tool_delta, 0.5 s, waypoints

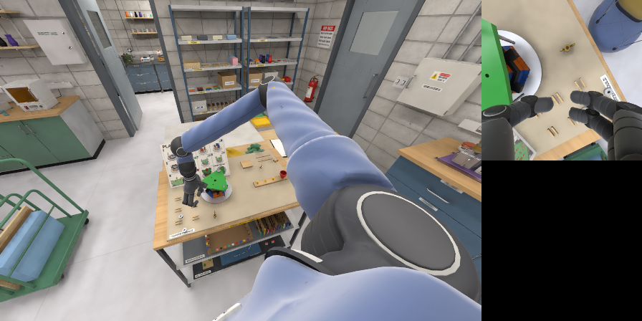R -249 754 546, -1 100 2, -33 2 -94, 25, tips 0 -25 159, 15 23 160, -15 23 160. Base. Camera 1737, 0 65 76, 100 0 0

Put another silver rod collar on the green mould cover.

R490625531499501500501i500500500m500500500 B500500500
